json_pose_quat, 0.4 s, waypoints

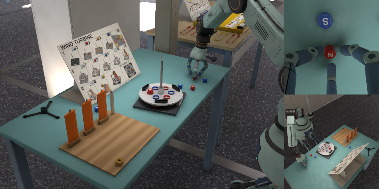R 456 -372 31, 9 9 -99, 71 69 12, 34, tips 0 -25 147, 22 12 146, -21 12 146. Base. Camera -2 970 713, 44 -75 -50, -86 -50 0
{"arm": {"position": [0.456, -0.372, 0.031], "rotation": [0.022, 0.387, 0.920, 0.059], "gripper": 0.034, "thumb": [0.000, -0.025, 0.147], "index": [0.022, 0.012, 0.146], "middle": [-0.021, 0.012, 0.146]}, "base": [0.000, 0.000, 0.000]}

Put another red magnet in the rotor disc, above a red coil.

{"arm": {"position": [0.455, -0.372, 0.021], "middle": [-0.022, 0.012, 0.146]}}
